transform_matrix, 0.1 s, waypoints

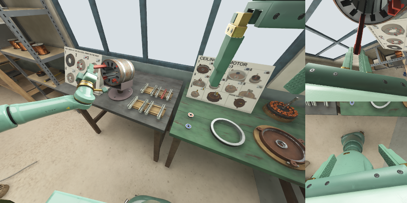R 324 -128 437, 0 0 -100, 0 -100 0, 110. L 622 435 272, 91 31 26, -6 75 -66, 15. Base. Camera 157 13 530, 70 12 -70, 16 -99 0
right matrix: 1.000 0.001 -0.001 0.324 0.001 -1.000 0.000 -0.128 -0.001 0.000 -1.000 0.437; gripper: 0.110
left matrix: 0.400 -0.058 0.915 0.622 -0.591 0.746 0.306 0.435 -0.700 -0.663 0.265 0.272; gripper: 0.015
base: 0.000 0.000 0.000

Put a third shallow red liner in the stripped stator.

left matrix: 0.400 -0.067 0.914 0.638 -0.591 0.743 0.314 0.433 -0.700 -0.666 0.258 0.267; gripper: 0.000
